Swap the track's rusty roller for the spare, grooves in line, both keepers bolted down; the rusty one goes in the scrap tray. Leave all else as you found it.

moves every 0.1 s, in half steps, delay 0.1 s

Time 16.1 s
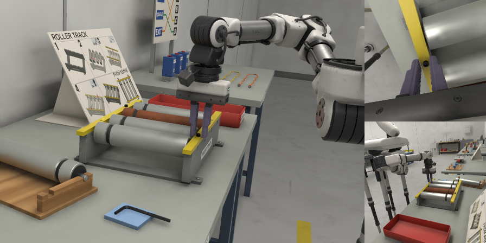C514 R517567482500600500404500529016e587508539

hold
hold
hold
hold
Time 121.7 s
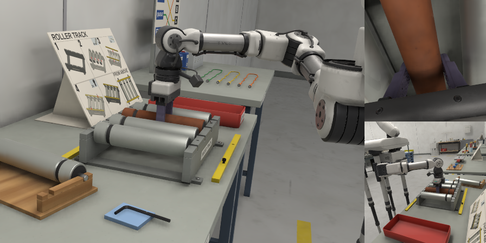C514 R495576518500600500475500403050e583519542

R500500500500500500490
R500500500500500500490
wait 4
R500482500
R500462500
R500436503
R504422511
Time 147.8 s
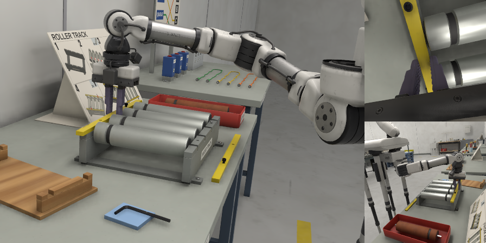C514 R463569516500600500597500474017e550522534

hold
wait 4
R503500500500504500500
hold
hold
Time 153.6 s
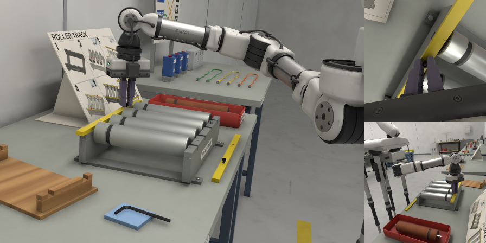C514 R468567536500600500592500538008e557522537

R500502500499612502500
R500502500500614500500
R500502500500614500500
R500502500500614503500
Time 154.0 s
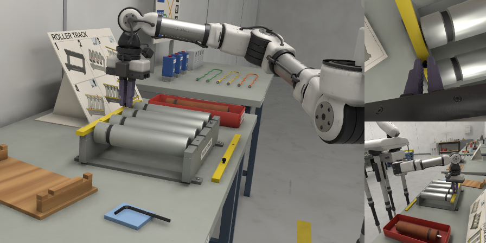C514 R468567536500600500590500457008e557519537

R500502500500614503500
R500502500500614500500
R500502500500612500500
R500502500499612502500
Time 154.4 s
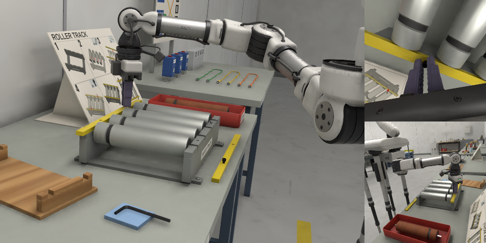C514 R468567536500600500529500404008e558515536

R500502500500614503500
R500502500500614500500
R500502500500614500500
R500502500500614500500e500500500
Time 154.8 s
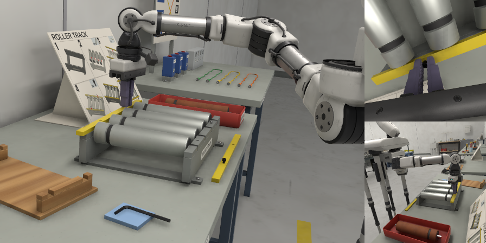C514 R468567536500600500448500415008e558512534

R500502500499612502500
R500502500499612502500e501496498
R500502500500614500500e499508502
R500502500500614500500
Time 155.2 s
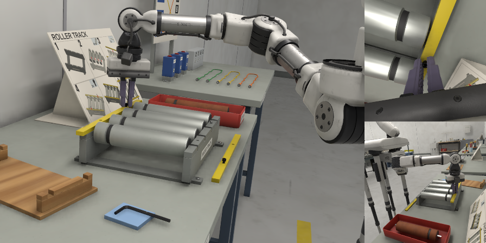C514 R468567536500600500402500481008e558510534

R500502500500614503500
R500502500500614503500e500504503
R500502500499612502500
R500502500499604502500e498498499
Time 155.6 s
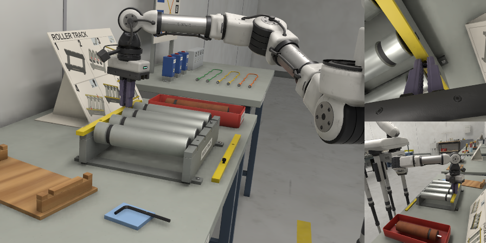C514 R468567536500600501420499561008e558510534

R500502500500568500500
hold
hold
hold
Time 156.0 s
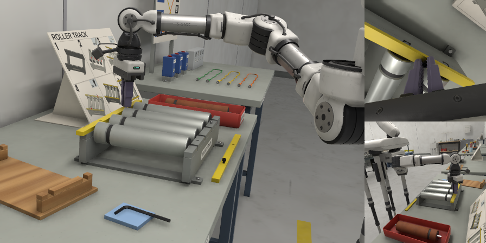C514 R468567536500600500451500587008e558510534

R500500500500500500514
R500500500500500500506
hold
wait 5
R500500500500474500500
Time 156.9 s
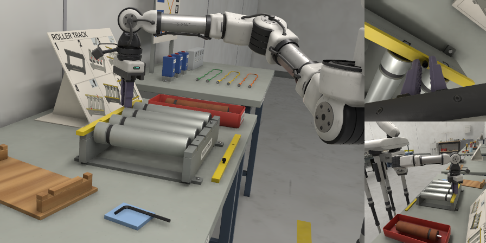C514 R468567536500600500451500587014e558510534

R500500500500430500500
R500502500500398500500
R500500500501388498500
R500500500501388498500
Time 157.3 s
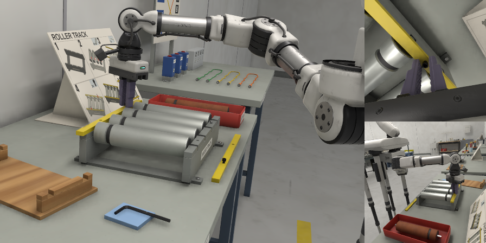C514 R468567536499600500418499558014e559512535

R500500500501388498500
R500500500500386497500
R500500500501386498500
R500500500500386500500
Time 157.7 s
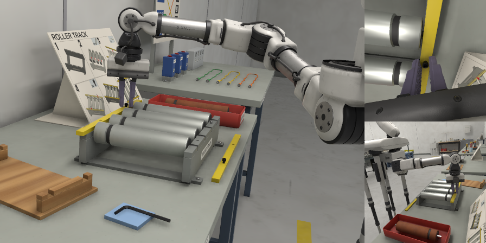C514 R468567536500600500402500478014e558516536

R500500500501386498500
R500500500501386498500
R498500499501386498500
R500500500500388497500
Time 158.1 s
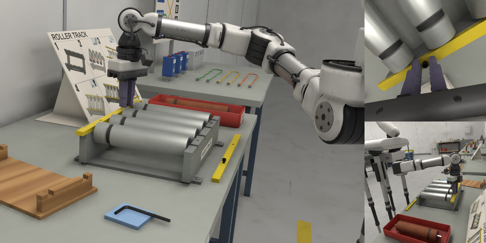C514 R468567536500600501451500413014e558519537

R500500500498388499500
R500500500500386500500
R500500500501386498500
R500500500501386498500
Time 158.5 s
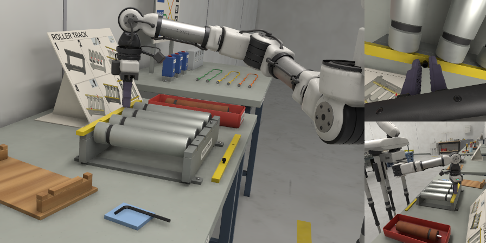C514 R468567536500600500532500405014e557522537

R500500500498388499500
R500500500498388499500
R500500500501386498500
R500500500501386498500
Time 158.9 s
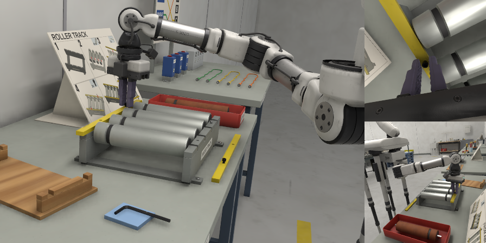C514 R468567536500600500592500460014e557524538

R500500500500386500500
R500500500500386500500
R500500500501388498500
R500500500501388498500
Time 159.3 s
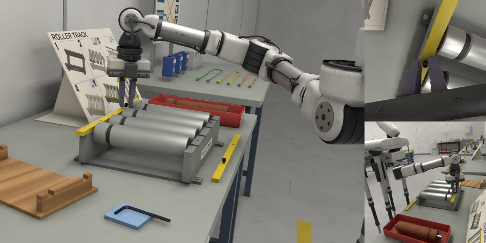C514 R468567536499600500591500542014e557526538

R500500500500386497500
R500500500500410497500
R498500499500456500500
hold
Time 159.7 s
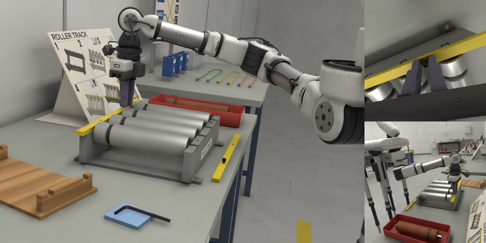C514 R468567536500600500536500593014e556527538

hold
R502500501500500500486
hold
R500500500
hold
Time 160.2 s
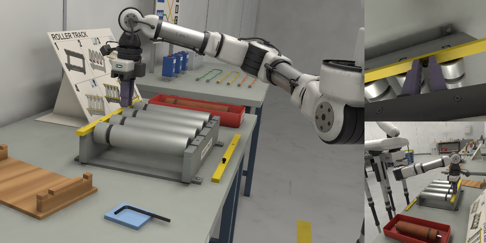C514 R468567536500600500531500595012e556527538

hold
hold
R498500499500508500500
R498500499500546500500e500482497
R500500500500588500500
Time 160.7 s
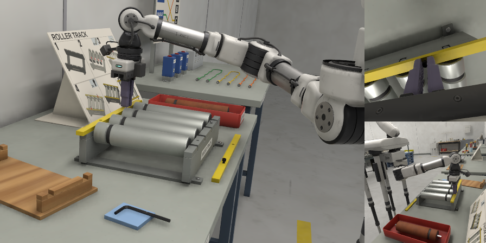C514 R468567536500600500534500594009e556527538

R500500500500610503500
R500500500500614503500e504482498
R500500500499614502500
R500500500499614502500
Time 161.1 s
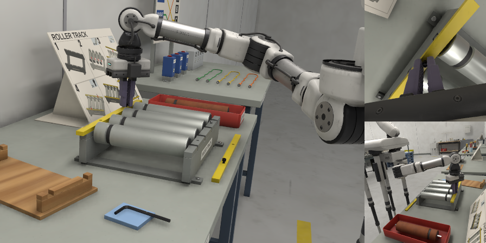C514 R468567536500600500588500548009e557523537

R500500500499614502500
R500500500499612502500
R500500500500612500500
R500500500500614500500
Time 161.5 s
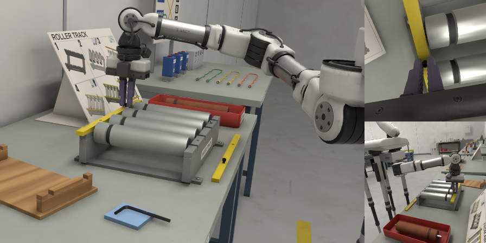C514 R468567536500600500594500467009e558520537

R500500500500614503500
R500500500500614503500e503492500
R500500500500614500500
R500500500500614500500
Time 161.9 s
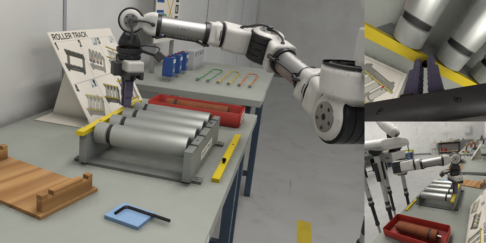C514 R468567536500600500539500408009e558517536

R500500500499612502500
R500500500499612502500
R500500500500614500500
R500500500500614500500
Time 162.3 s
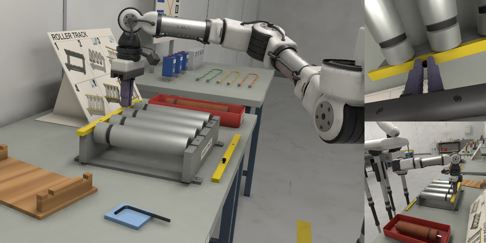C514 R468567536500600500458500409009e558514535

R500500500502614501500
R500500500502612501500
R500500500499612502500e501496498
R500500500499614502500e502504501
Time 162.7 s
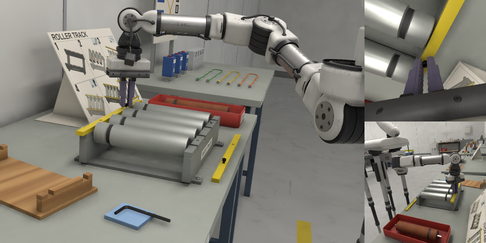C514 R468567536500600501404500471009e558510534

R500500500499614502500e500514506
R500500500500614503500
R500500500500614503500
R500500500499606502500
